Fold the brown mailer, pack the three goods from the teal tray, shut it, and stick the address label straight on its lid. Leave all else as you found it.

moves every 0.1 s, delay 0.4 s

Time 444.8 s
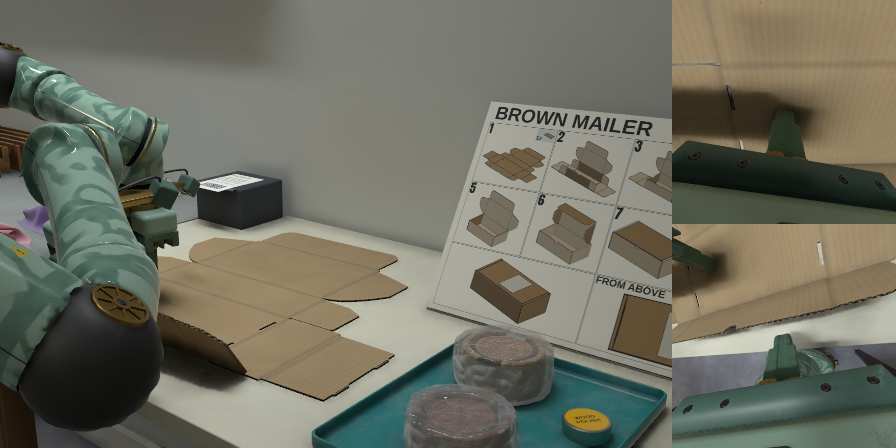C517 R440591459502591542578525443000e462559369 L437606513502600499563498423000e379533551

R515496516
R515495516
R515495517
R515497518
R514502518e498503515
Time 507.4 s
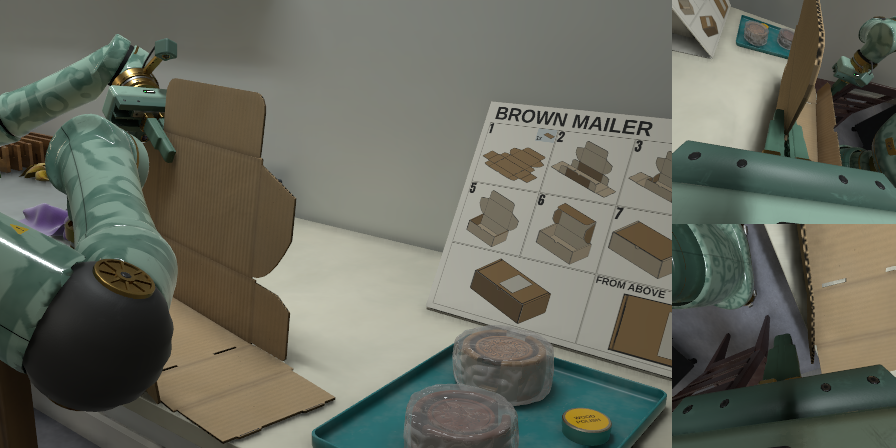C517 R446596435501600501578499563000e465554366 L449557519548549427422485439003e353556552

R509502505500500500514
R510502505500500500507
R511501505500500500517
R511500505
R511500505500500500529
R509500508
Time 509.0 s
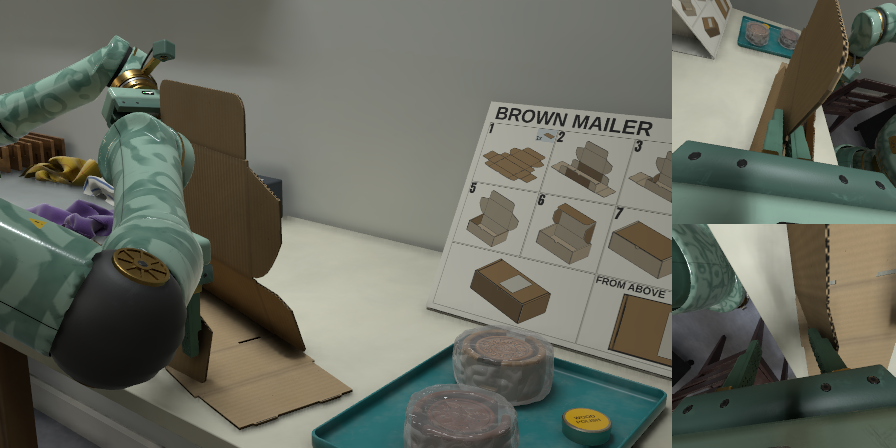C517 R455597445501600499579500562061e465555375 L449558520549549428422486439006e352556552

R491499513
R491499512
R491499511502499501497
R491500511
R490500510501499500497
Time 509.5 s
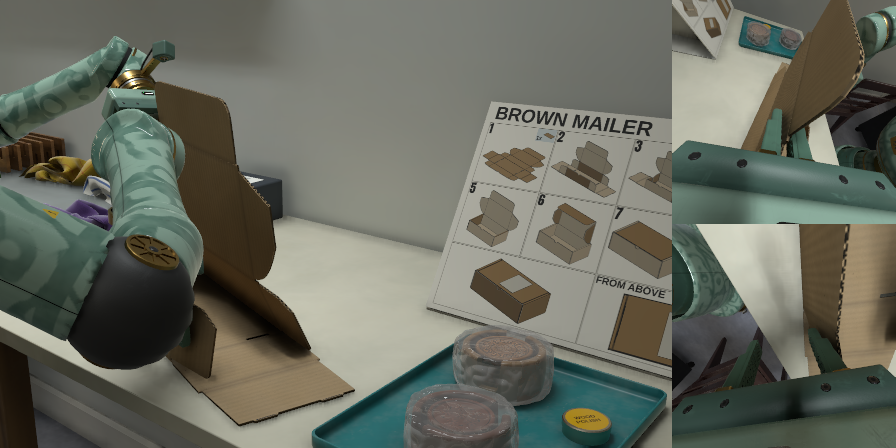C517 R451597451501600499578499562061e465555382 L449558520549549428423487438008e352557552

R490499509
R491500507501499500497
R493501504
R494500503500499500497
hold
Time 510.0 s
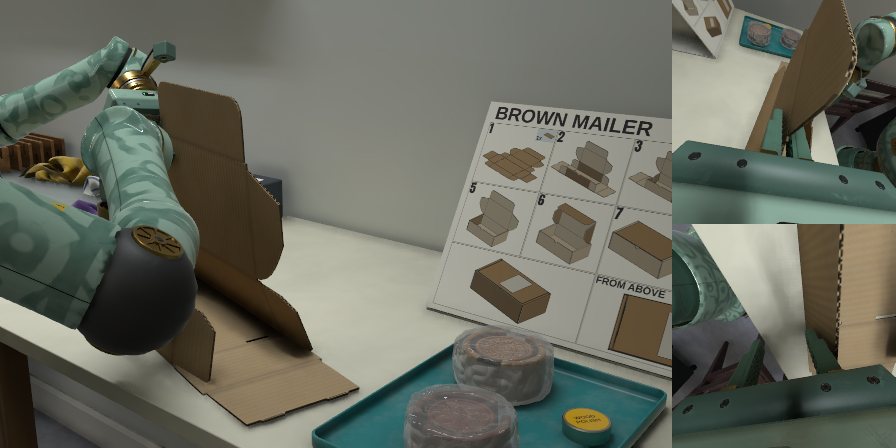C517 R446597457501600500578499562054e465555389 L449558520549549428423486438007e352556552

R499500500500500500497
hold
R500500499500500500497
hold
R500500500500500500497
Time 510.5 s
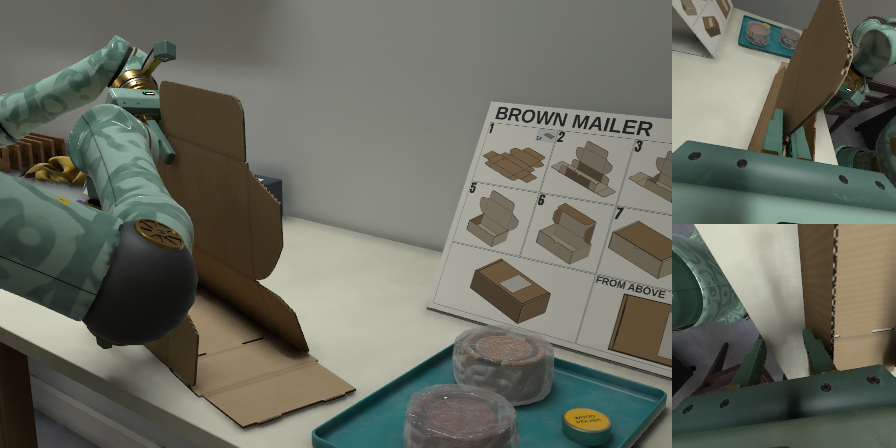C517 R443597459501600500578499563048e464555391 L449558520549549428423486438006e353556552

Re498504500
R499499500500500500497
hold
R500500500500500500497
hold
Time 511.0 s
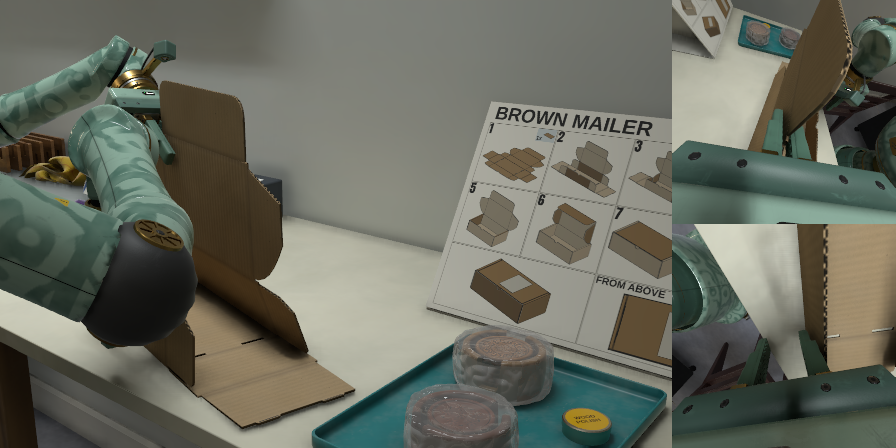C517 R443597459501600500578499563038e464555391 L449558520549549428423486438006e353556552

R499500499500500500497
R496500496 L500501498
R493500492500500500495
R488500488 L500501498497501503500
R484501485 L501501499
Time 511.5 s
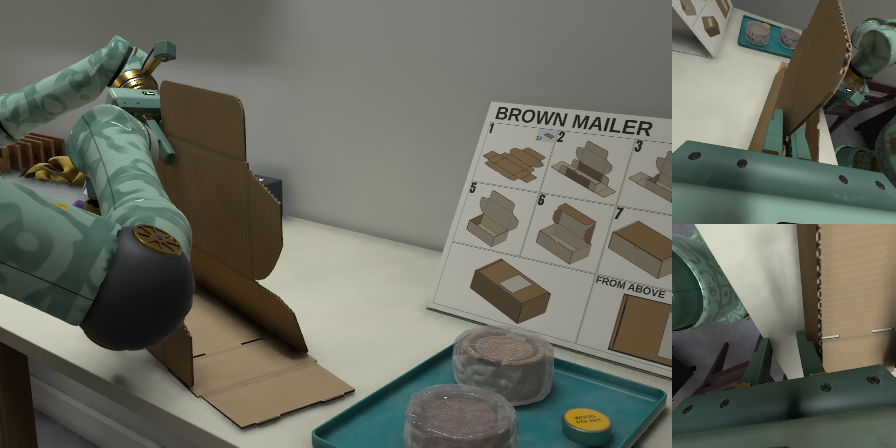C517 R443597459501600500578499563032e464556391 L449558519549549428423486438006e353556552

R484500484 L502502500497501503500
R485498484
R488495486 L502502500497500503500
R492492488 L502502500497500503500
R498487490e505492495 L502502500497501503500
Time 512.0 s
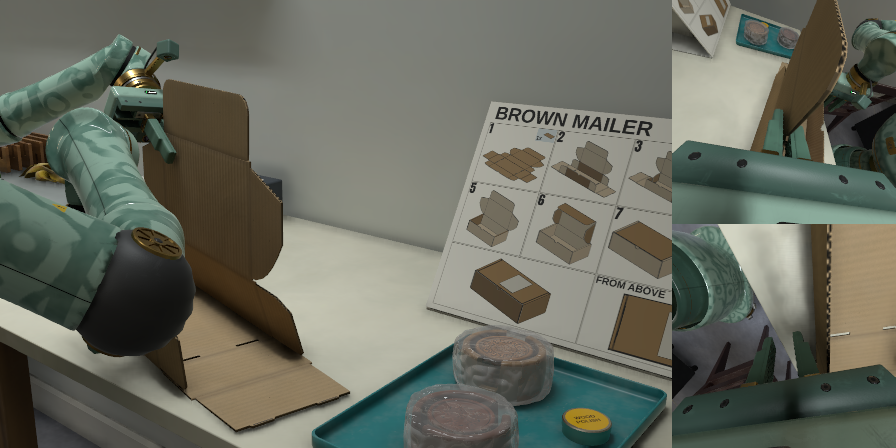C517 R438597454501600501578499563024e464556388 L449558519547549427422484439005e354556552

R502482492 L501502499497501503500
R504479493 L501502499497500503500
R505479493 L502502499497500503500
R506480493 L503502499497501503500
R508483493500501500500 L503502498497501503500
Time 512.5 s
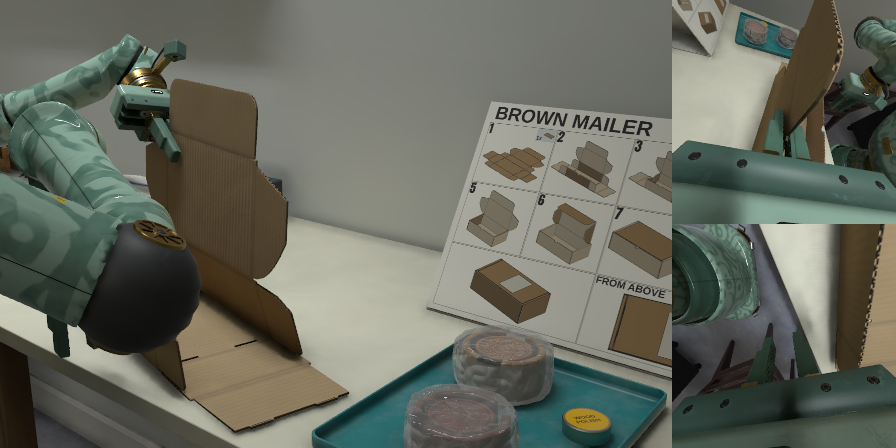C517 R433593446501600501578499563024e467551384 L451558520545549425422481441005e356555552

R513487492 L502502499498500503500
R518491492500501500500 L501501499498500502500
R521494493500501500500e500499484 L501501499498501502500
R521495493500501500500 L502501500
R519495493500502500500 L502500501499500501500
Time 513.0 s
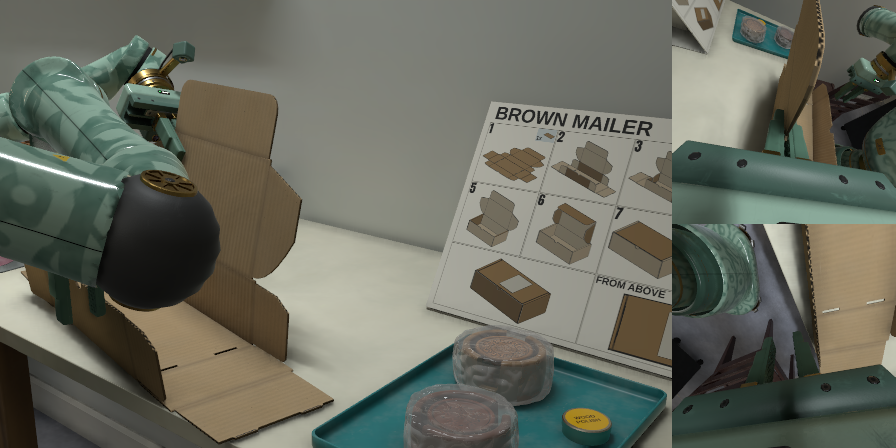C517 R437582443501600501578499562024e471542379 L452558520542548423422476442003e359554552

R516496494 L502499500499500501500
R512497495 L501499500499500501500
R509498496 L501499500
R505499498 L500499500
hold
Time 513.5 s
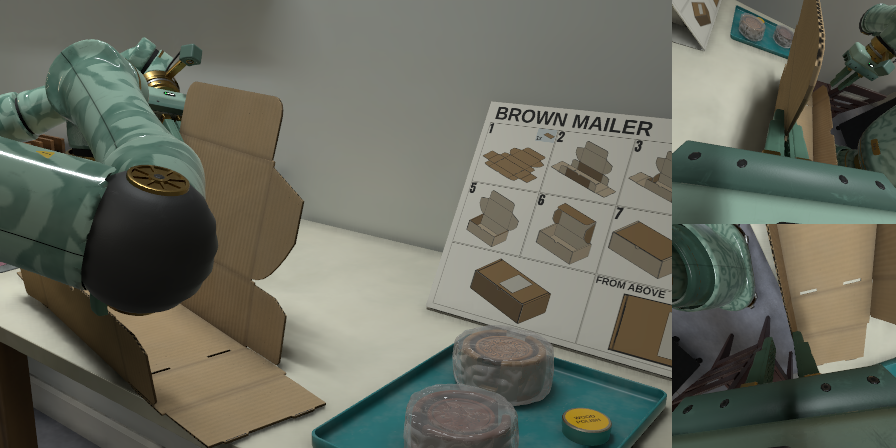C517 R448579439501600501580499560024e471540371 L453558521541548422423472443003e361554551

hold
hold
hold
hold
L499499499
hold
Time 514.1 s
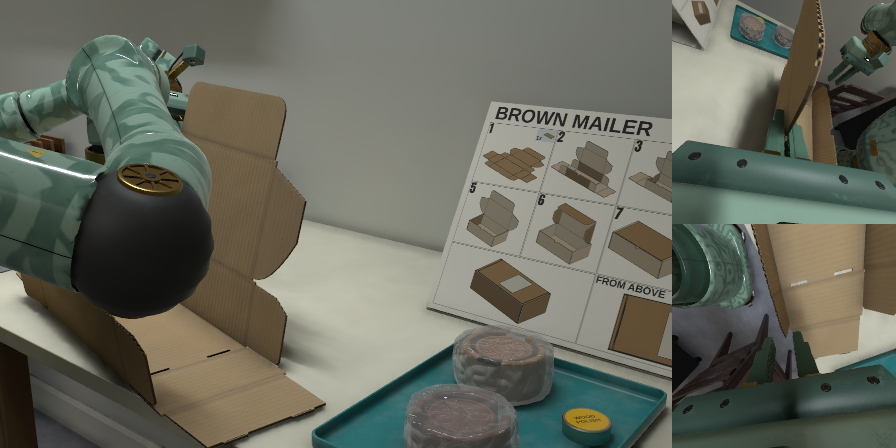C517 R451578437501600501580499560024e471540369 L454558521540547422423472443003e361553551

hold
R500500500
R500503499501500498500
R500508498503500496500
R500514496505500493500
R500519496506499492500
R501523498504499495500e487527490
R503524500
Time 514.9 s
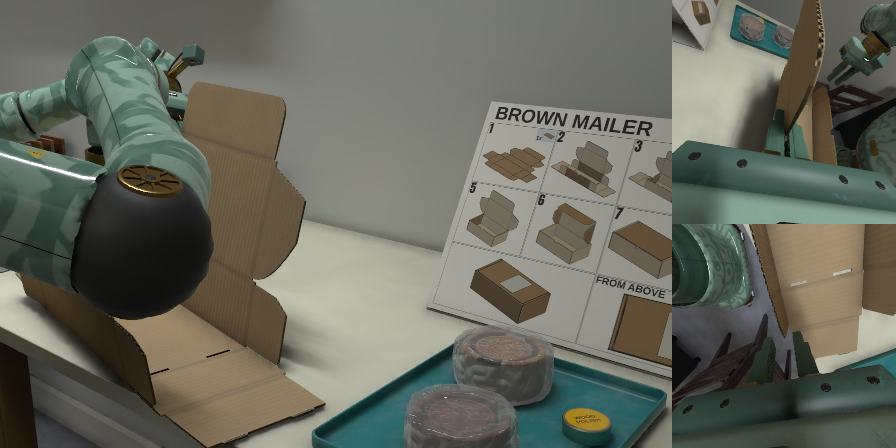C517 R451580437503600502580496560024e470542368 L454558521540547422423472443003e361553551

R503521501
R502516501
R500508500
hold
hold
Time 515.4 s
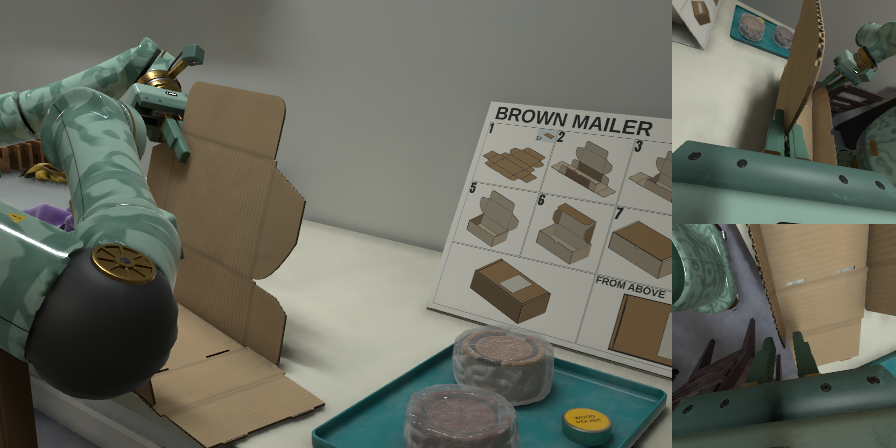C517 R452591436511599508578486561024e464554364 L454558521540547422423472443003e361553551

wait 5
R499499499500500499476
hold
hold
R500500500
hold
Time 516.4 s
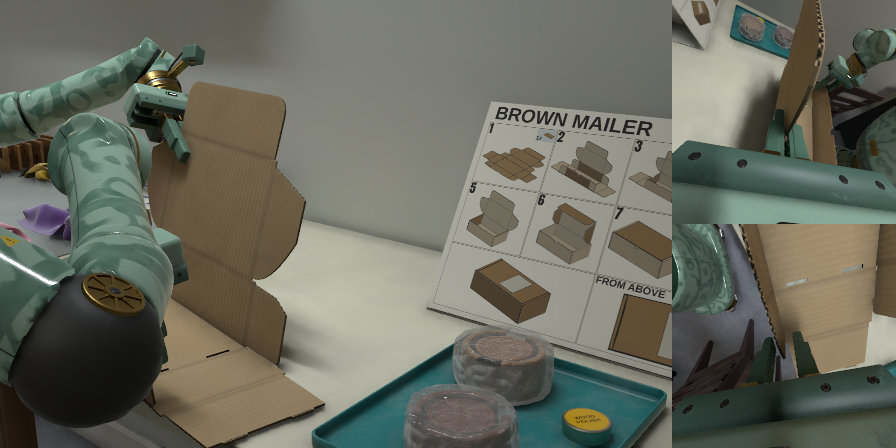C517 R453594437511599509578486561024e463555363 L454558521540547422423472443003e361553551

hold
R501499501500497500500
R503499502500492500500
R504499504499488499500
R504498506499485498500 L499499500499501500500
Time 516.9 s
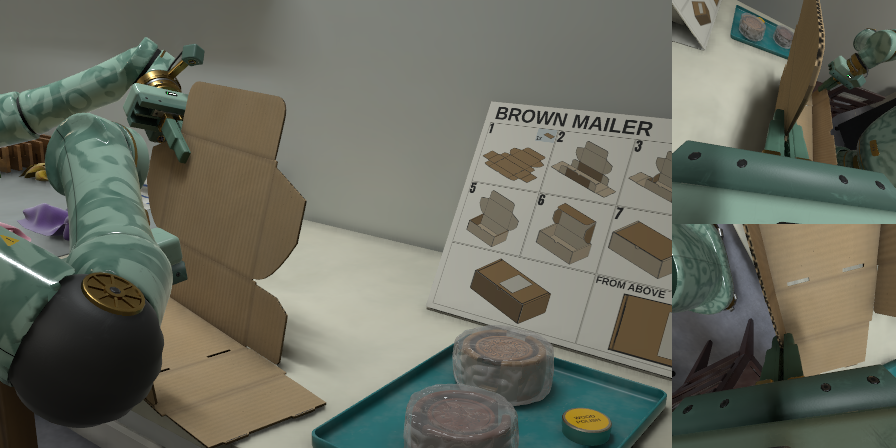C517 R452594436512599509578485561002e463555363 L454558521540548422423472443003e361553551

R505498507499483498500
R505499507498483499500e498506507
R504499507498483499500
R502499507499483498500
R503498508499483498500
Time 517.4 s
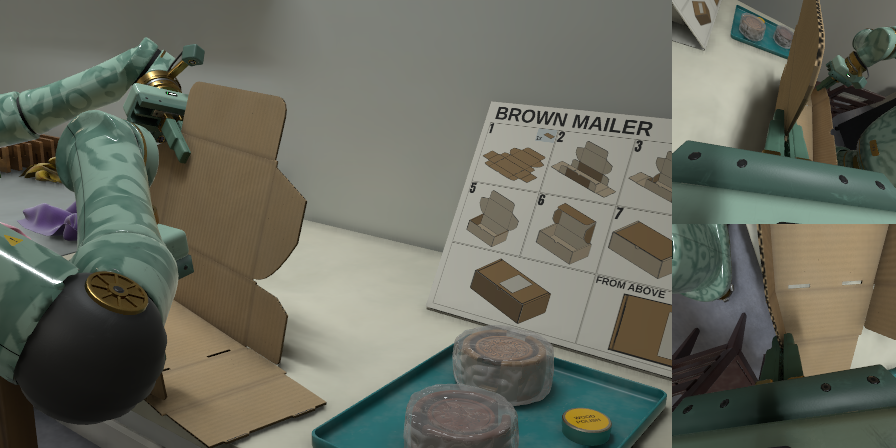C517 R455594439511599509561486578002e464556365 L454558521540547422423472443003e361553551

R503498508499483498500
R502498508499482498500
R501498508498483498500
R501498509498483498500
R501499509499483498500
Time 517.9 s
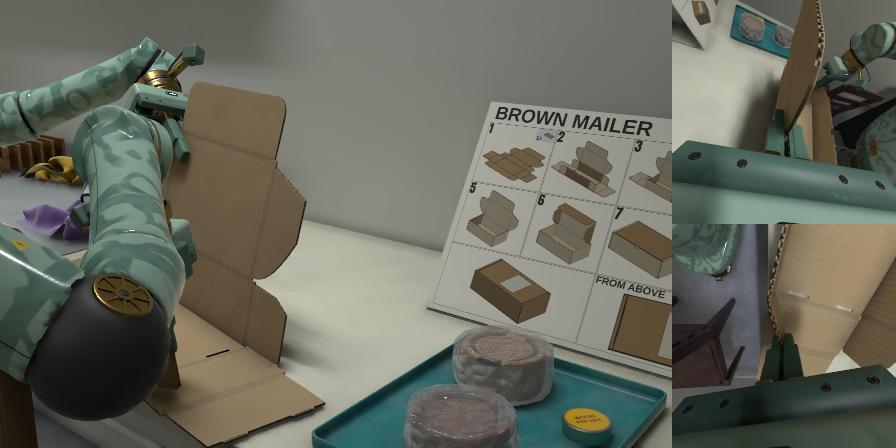C517 R457593442511599509535488593002e463557369 L454558521540547422423472443003e361553551

R501499508499483499500e497506508
R500499508498483499500
R500499508498483498500
R498499509499484498500
R498499508499485498500 L499499499
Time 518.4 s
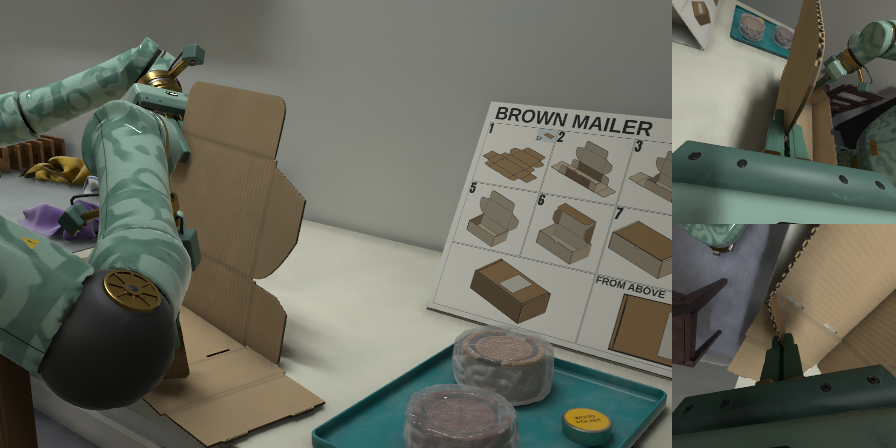C517 R458593447510599509499491600002e463559375 L454558521540547422423472443003e361553551

R498500506499486499500
R498500505499489499500e496505506
R498500504499493499500
R499500502500496499500
hold
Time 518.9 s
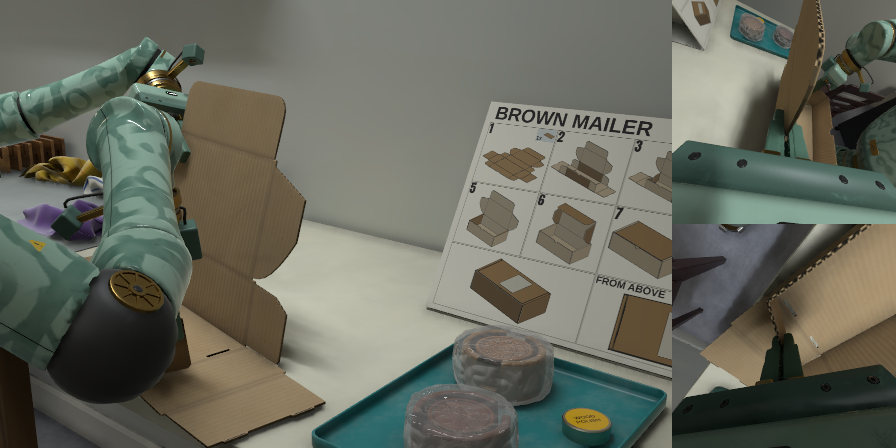C517 R457593451510599509469495595002e462560379 L453558521540547422423472443003e361553551

hold
R499500501500497499500
R498499503500493499500
R497499505499488499500
R496499506498485499500
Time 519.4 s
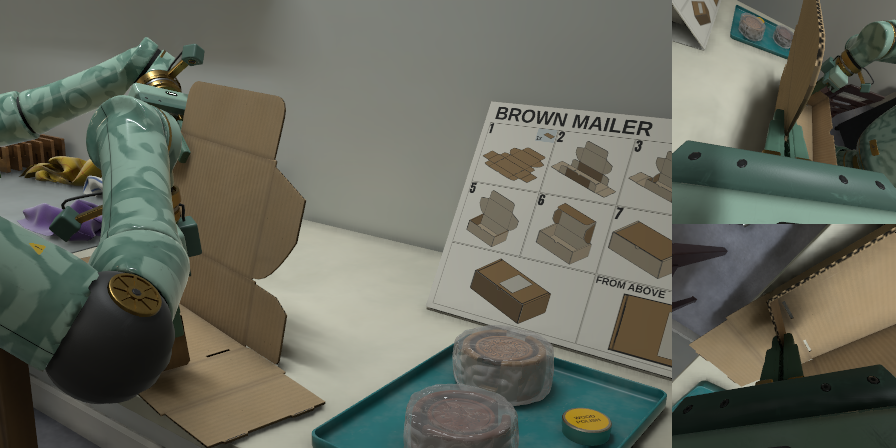C517 R457593452510599509462496592002e461561381 L453558521540547422423472443003e361553551

R495499507498484498500
R494499507499484498500
R494499506499484498500
R494499506499484499500e502497506
R494500505498484499500
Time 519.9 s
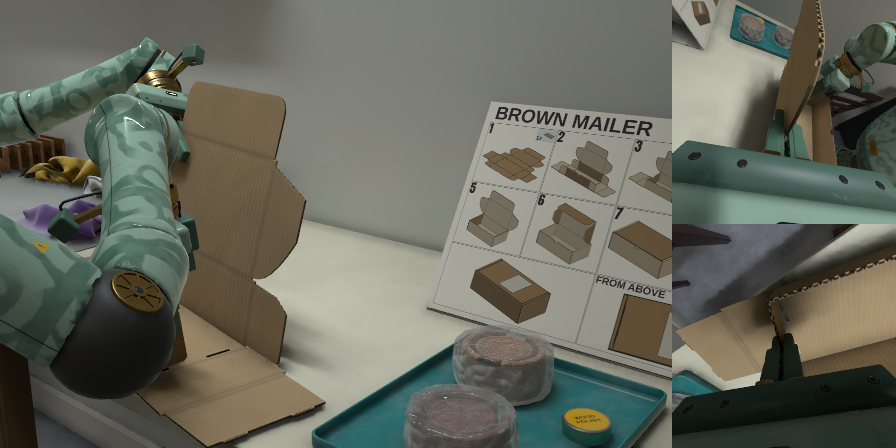C517 R455592455510599508442499581002e461562384 L453558521540547422423472443003e361553551

R494500504498484498500
R493500504498484498500
R492500504498484499500
R492500504498484499500
R493500503499484499500e502496504
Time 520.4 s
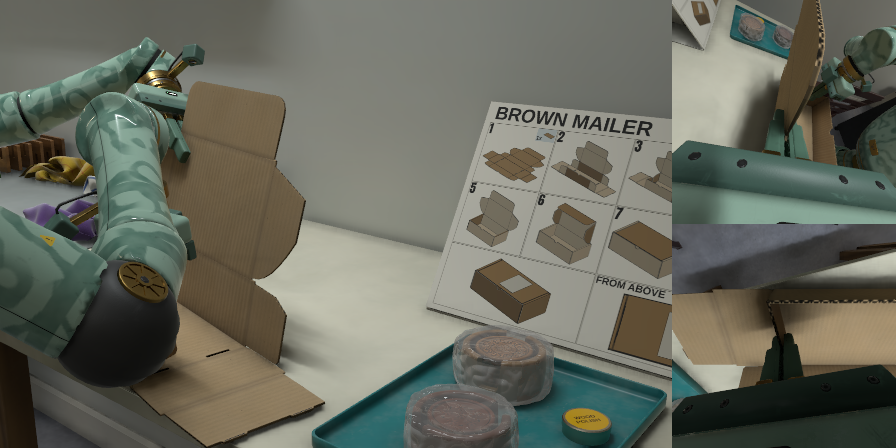C517 R453593458510599508421503562002e461561387 L453558521540547422423472443003e361553551

R492500503499483498500
R492500502498483498500
R492500502498484499500
R492501502498484499500
R492501502498484498500
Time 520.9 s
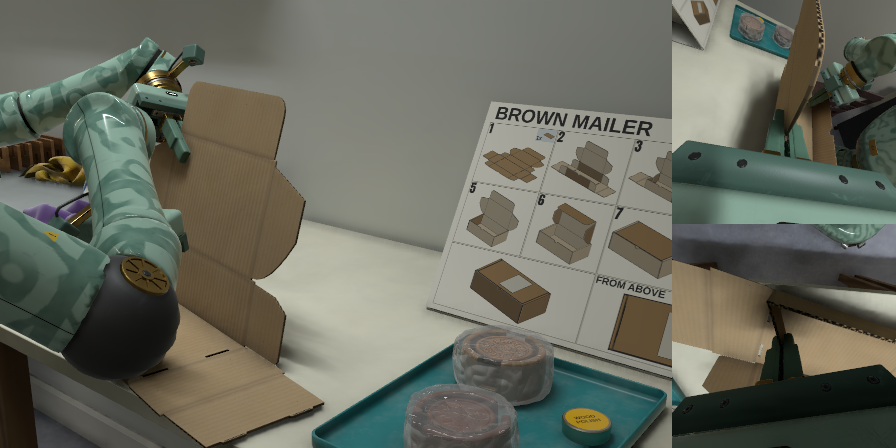C517 R449593460510599508406506535002e461561390 L453558521540547422423471443003e361553551

R492500501498484498500e502495503
R492500500499485499500
R493500499499487499500
R494500499499490499500
R495500499499493499500
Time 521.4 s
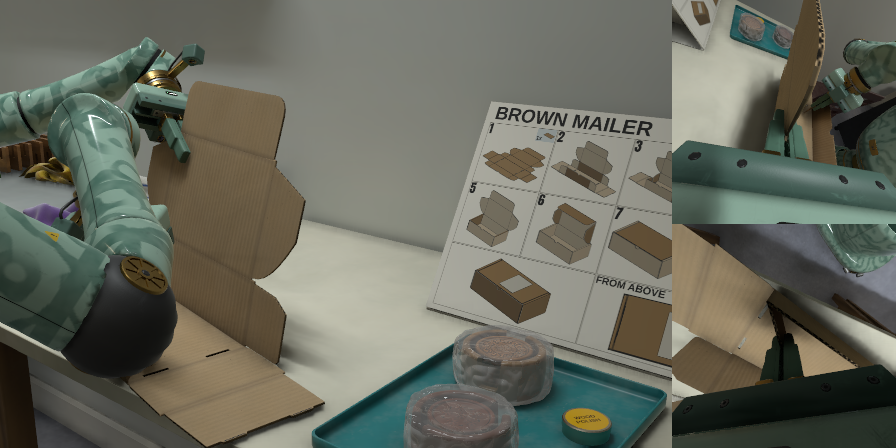C517 R444593462510599508400510500002e460561392 L453558521540547422423472443003e361553551

hold
R499500500
hold
hold
hold
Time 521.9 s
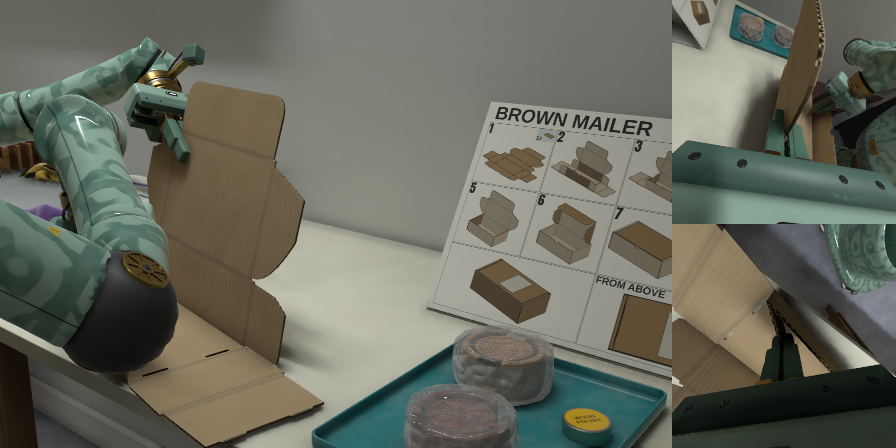C517 R442593461510599508402511484002e460561393 L453558521540547421423471444003e361553551

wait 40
R501500499500503500500
R503499499501507500500
R506499499501512501500
R508500500501515501500
R508500500501516501500
R508499500502517501500
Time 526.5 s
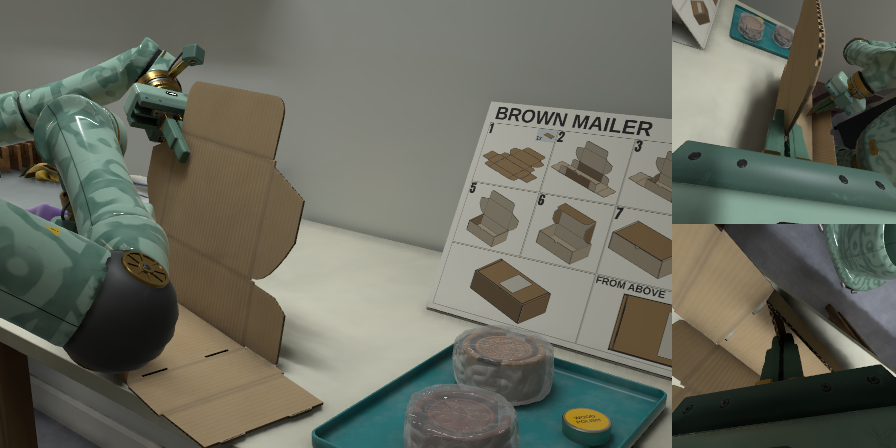C517 R442593461510599508401511489002e460561392 L453558521540547421423471443003e361553551

R508499499502517501500
R507499499502516501500
R507499498502516501500
R507499497502516500500e501500495
R508499496502517501500
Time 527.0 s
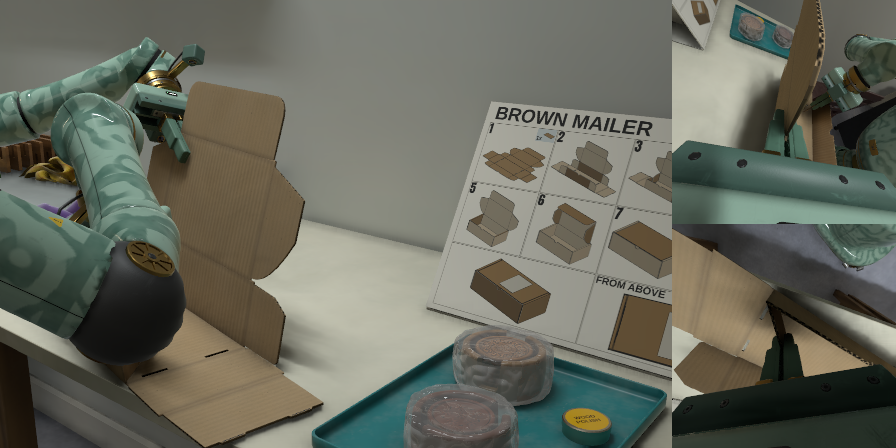C517 R446593461509599508402508517002e462559391 L453558521540547422423471443003e361553551

R508498495502517501514
R507499495502516501508
R506499495502516501519
R506499494502517501500
R506500494501516501509
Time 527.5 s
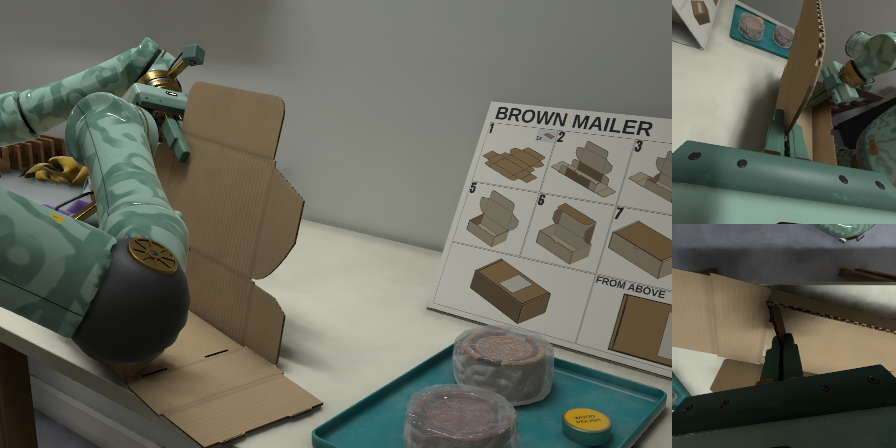C517 R450593460510599508412504548002e463558389 L453558521540547422423471443003e361553551

R505500494501515501500
R504499495502513501504
R504499496501510501500
R503499497501508501500e500502497
hold
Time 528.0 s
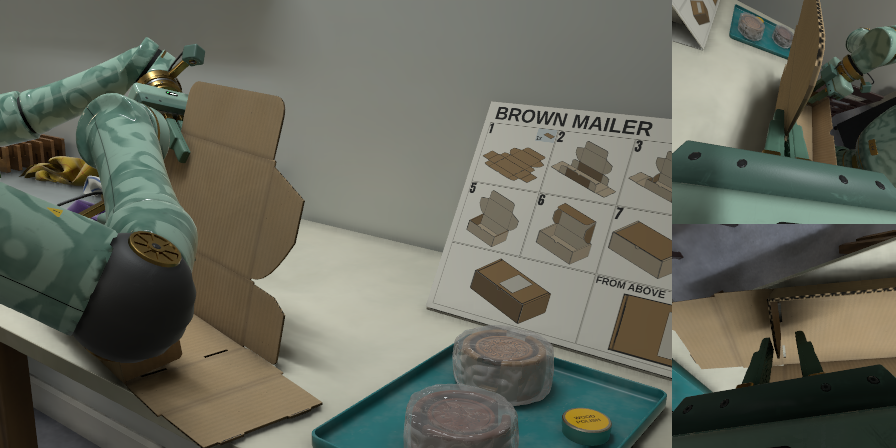C517 R454593457510599508431501573030e465555385 L453558521540547421423471444003e361553551

R500500499
hold
hold
R498490498499500500500
R497479497499501501500
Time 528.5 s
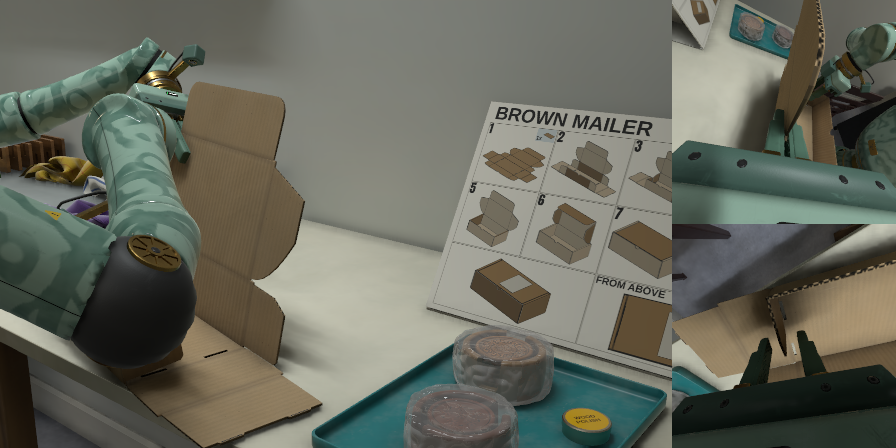C517 R456592455510599509442498582034e465555382 L453558521540547421423471444003e361553551

R498473497499503503500
R501473496499505504500
R505482494499509506500
R508493493499513508500
R509498494498514508500
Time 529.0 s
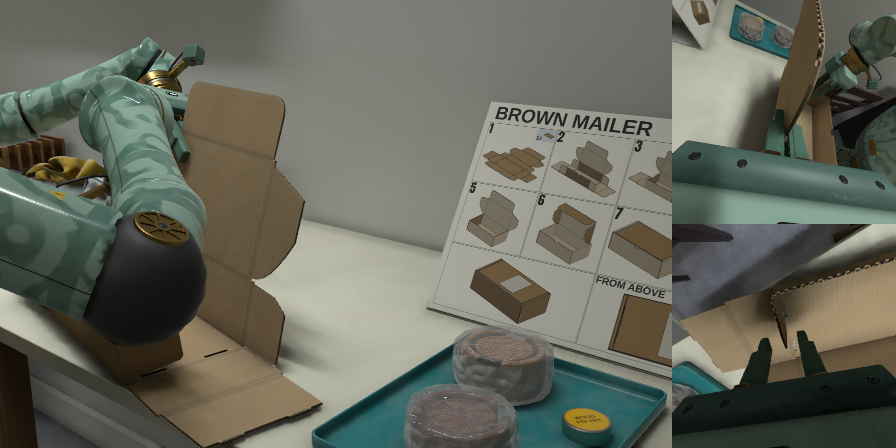C517 R455587454509599508443498582034e467551383 L453558521540547421423471444003e361553551

R509499494498514508500
R508499494499514508500
R508499494499514508500
R509499494499515508500
R509499494499515508494e499501492
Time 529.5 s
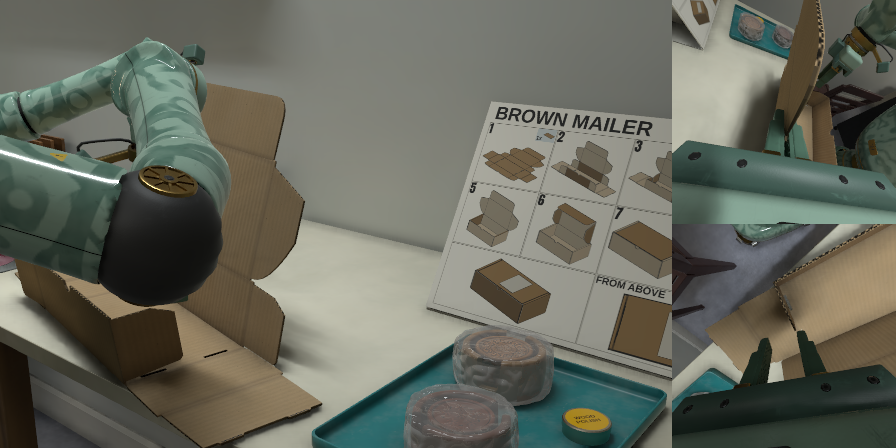C517 R458580451498600505462495592034e471542380 L453558521540547421423471444003e361553551

R509499494499514508500
R509499494499514508500
R509498495499514508500
R509498495498514508500
R509498495498514508500
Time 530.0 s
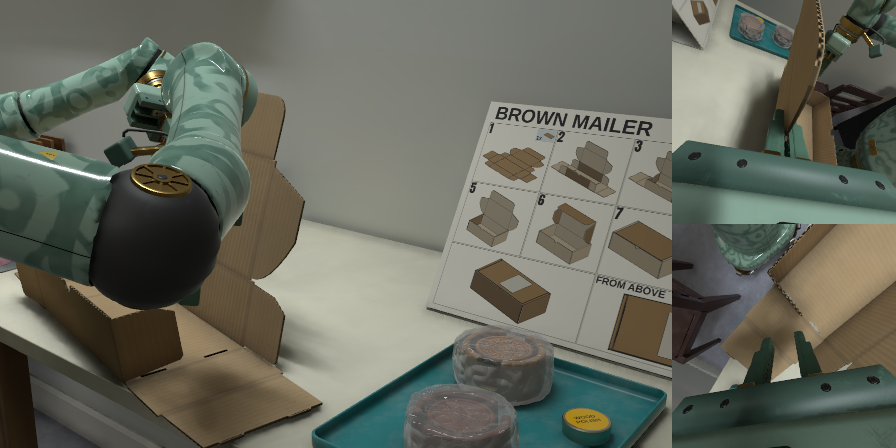C517 R463580448483598506490493599028e471541376 L453558521540547421423471444003e361553551

R509498494499514508500
R509498495499514508500
R508499496499514508500
R509499496499514508500
R511499496499514508500
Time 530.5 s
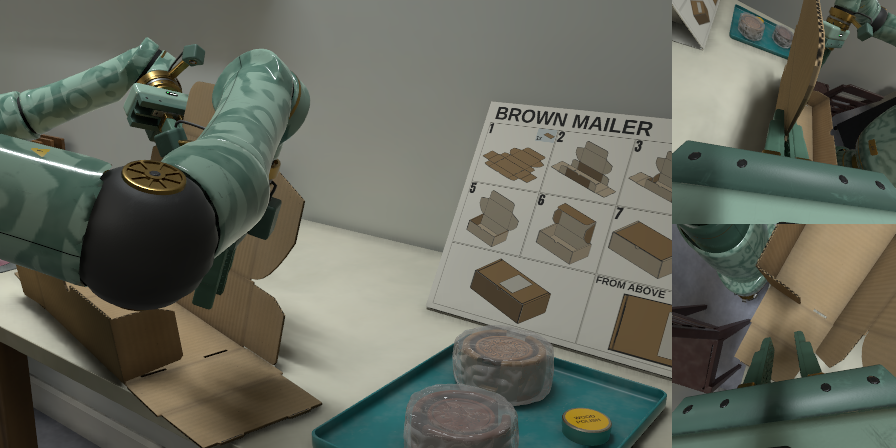C517 R469579445469594510521497598028e471540371 L453558521540547421423471444003e361553551

R513499499499514508500
R515500503499515508500
R516500508499514507500
R517500512499514507500
R517501513499514508500
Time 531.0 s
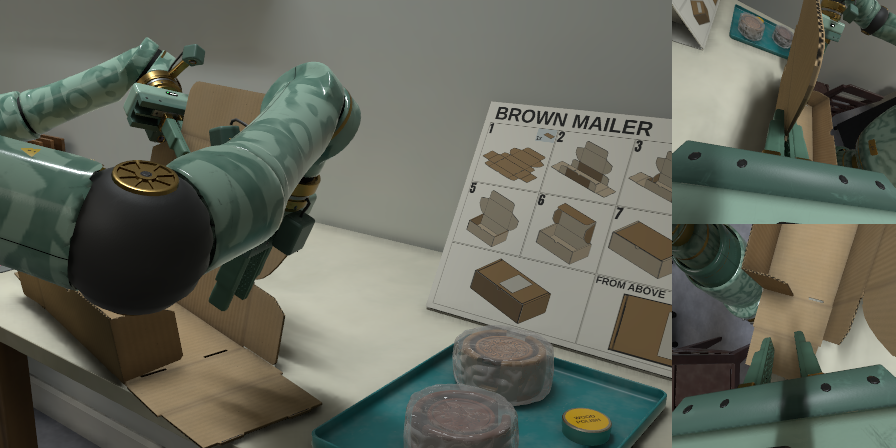C517 R474579444459590517544503590028e471539368 L453558521540547421423471444003e361553551

R518501514499514508500
R519502513498515507500
R517504512499514507500
R512507511499511506500
R505510511499509504500
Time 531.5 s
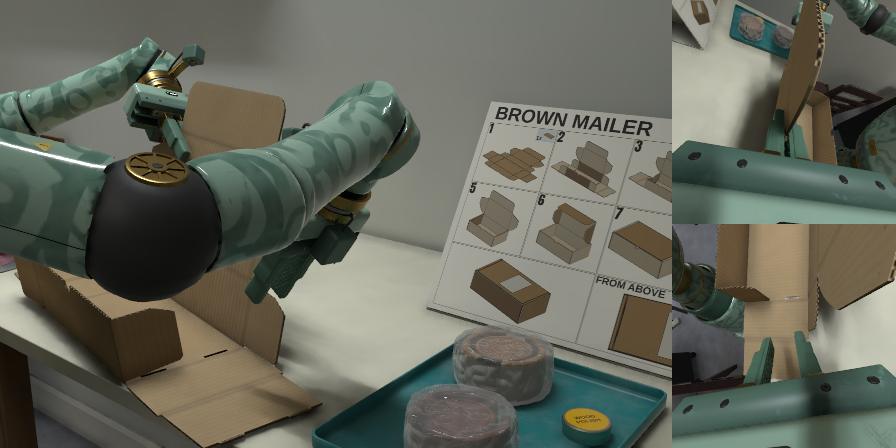C517 R484579449451583528566514574028e472539373 L453558521540547421423471443003e361553551

R498511509500505502500
R494511506
R495507503
hold
R499499500
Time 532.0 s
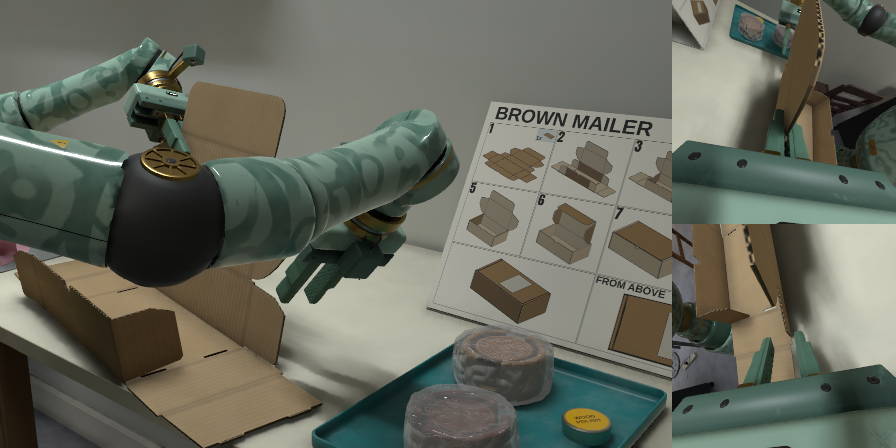C517 R491583456449578536578524558028e471540382 L453558521540547421423471444003e361553551

hold
R498500500500500500496
R494507502500500499500
R490514505501500499495
R489516506502500499500
R490515506
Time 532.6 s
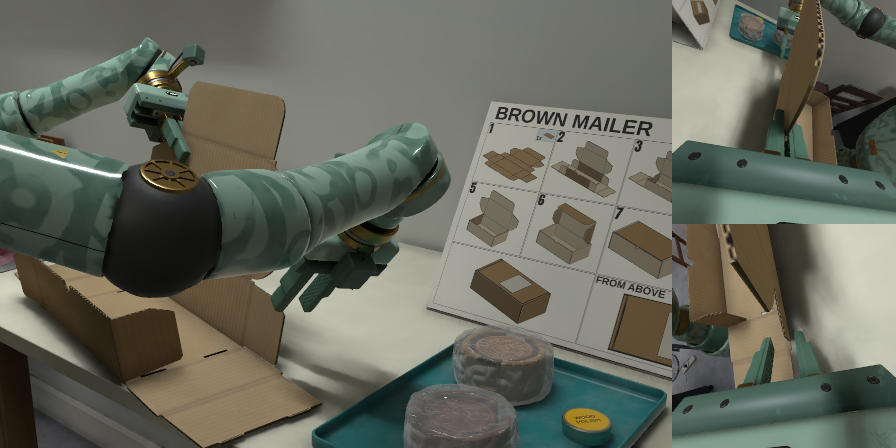C517 R489586457449578537578524558028e471542382 L453558521540547421423471444003e361553551

R494509504501501499500
hold
hold
R499499499500500500480
hold
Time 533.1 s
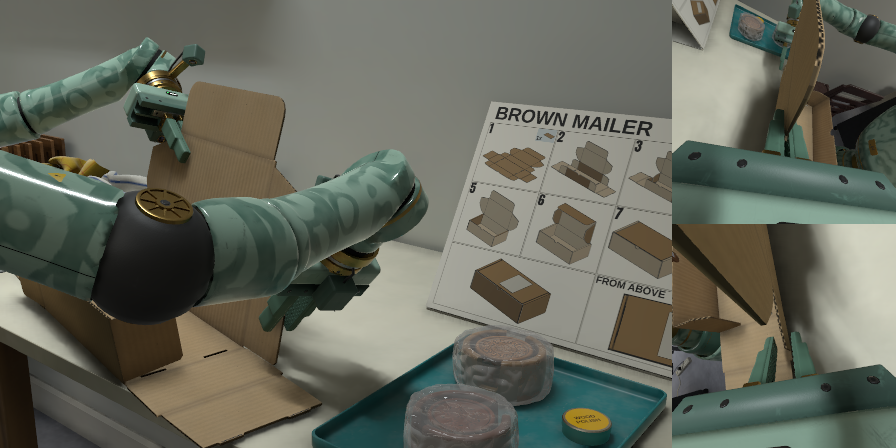C517 R484593460450578539579522558020e469547381 L453558521540547421423471444003e361553551

hold
hold
hold
hold
R498499499499503499500
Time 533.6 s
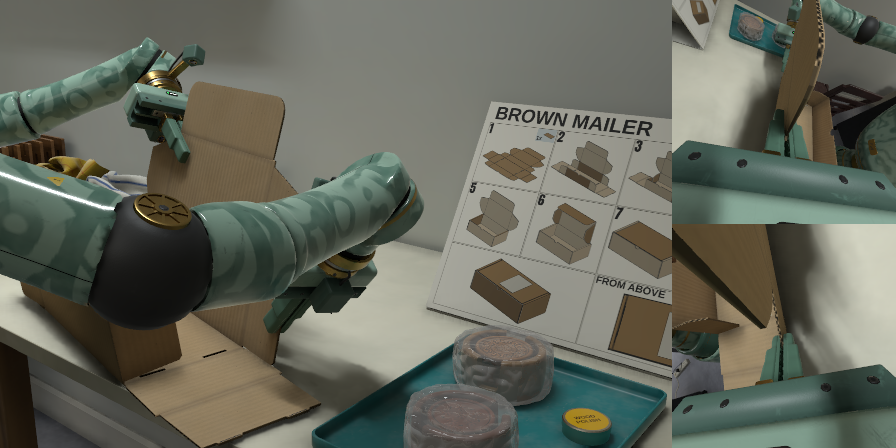C517 R484593460451578539579521558002e469547381 L453558521540547421423471444003e361553551

R496499498499508498500
R494499497499512497500 L500499499499500501500
R493498497499515496500
R491497497498517496500 L500499499499499501500
R489498497498518496500
R490498498499518496500 L500499499499500501500
R491498499499517497500 L500500499498500501500
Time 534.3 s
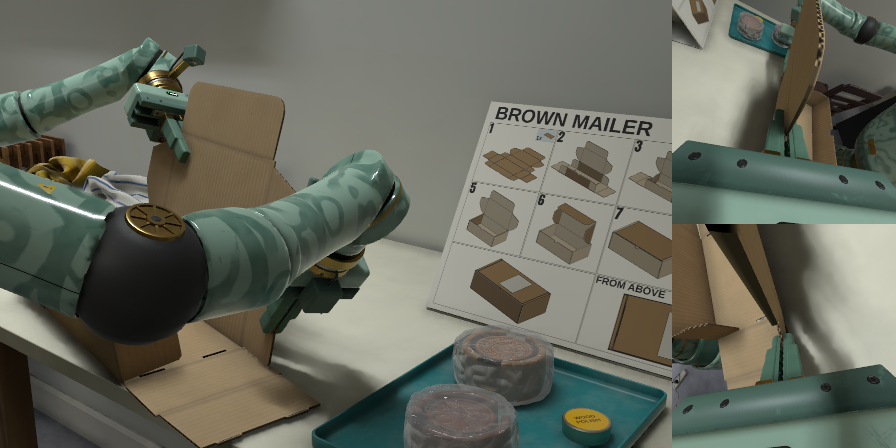C517 R483593459457580543585520548002e468548375 L453558521539547421423470444003e362553551

R491498499499517497500 L500500499498499501500
R490499499499517496500 L500500498498499502500
R490500499499517496500 L499500498
R491500499499517497500 L499500498498500501500
R491500500499517497500 L500500499498500501500
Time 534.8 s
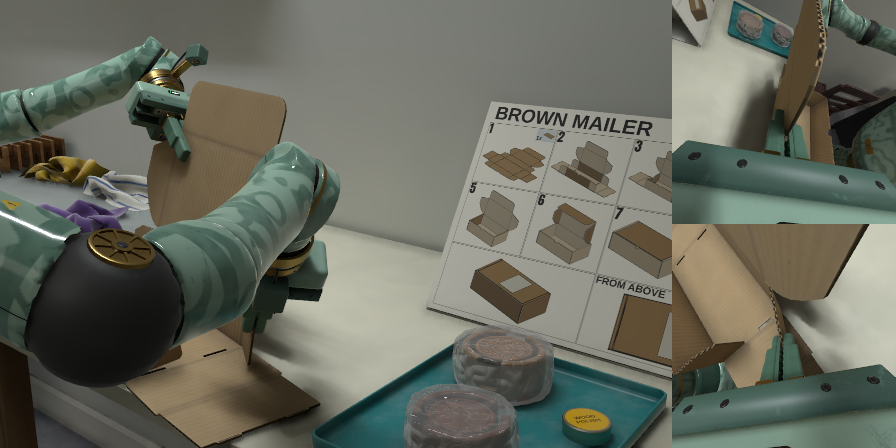C517 R478592458480583551598514515002e467548362 L453558521538547420423468445003e362552551

R490500501500518496500 L500500500498500501500
R490500502500518496500 L500500500498500501500
R491499502499517497500 L500499499498499501500
R492499503499516498500 L500499499498499502500
R492500504500514498500
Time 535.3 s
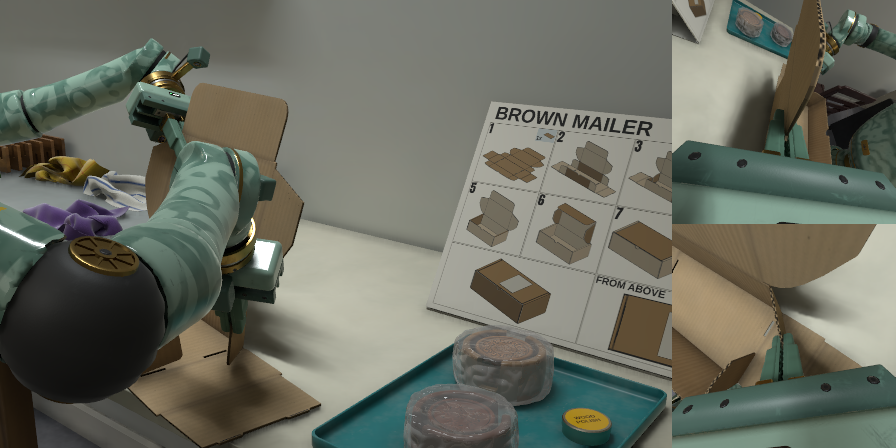C517 R473592458503585552598508482002e465548357 L453558521537547420424466445003e362552551

R494500503500510498500
R496499502500507498500
R498499501501504498500
hold
hold
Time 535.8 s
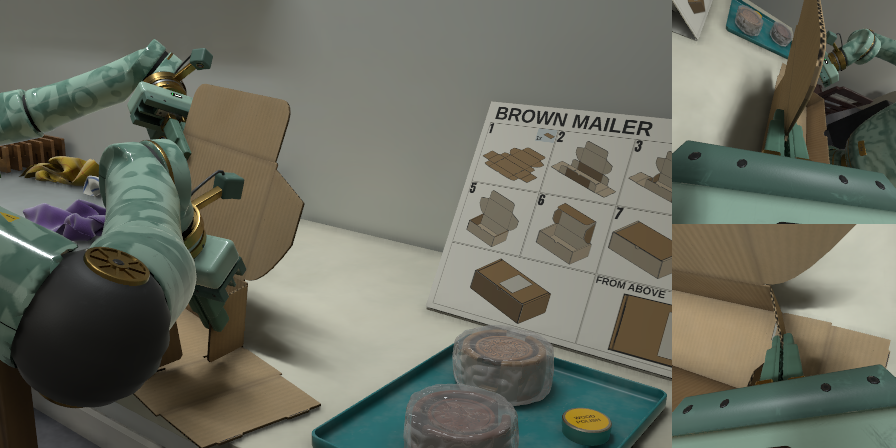C517 R468592459523585547587503451002e465551361 L453559521536546419425463445003e363552551

R498500501500503499500 L499499499499500501500
R496500502500508499500 L499499499498500501500
R495500503500513498500 L500500500498500502500
R494500505500516497500 L500499500498500502500
R494500506500517498500 L501499500497500502500
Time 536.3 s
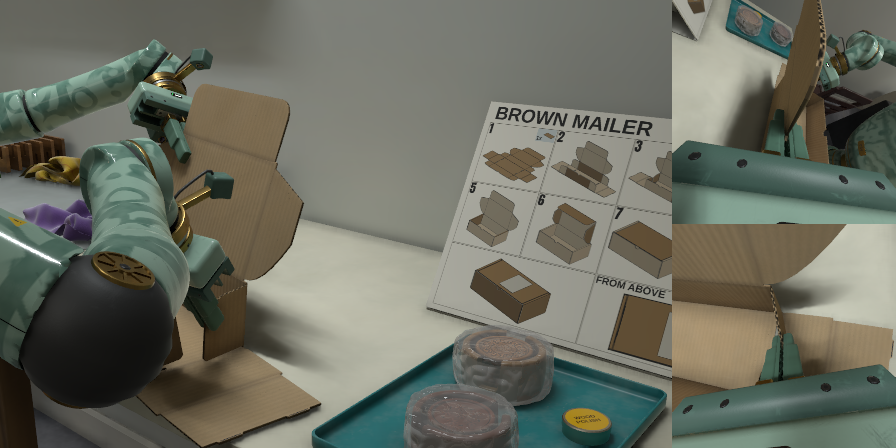C517 R467592460528585545583502445002e465552363 L453559521536546419425463445003e363552551

R494500507500517498500 L502500501497500503500
R495500507499517498500 L502500501497500503500
R495500507499517499500 L502500501497500503500
R496500507499518499500 L502500501496500503500
R496500507499518498500 L502500501496500503500
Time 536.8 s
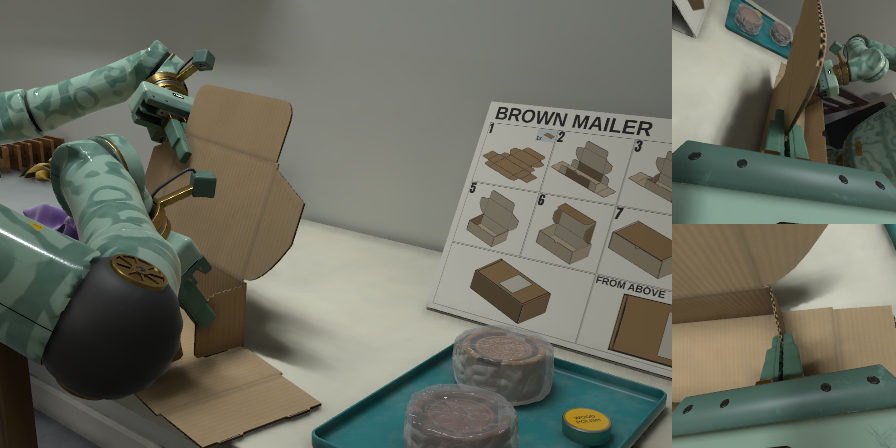C517 R464592462540584536567500426002e465556373 L454559521535546418426460446003e364552551

R496500507500518498500 L501500501496500503500
R497500507500517498500 L501500501496500503500
R498500508499517498500 L502500501496500503500
R498500509499517499500e500485528 L502500501496500503500
R498501508500515499500e504479525 L501500501497500503500
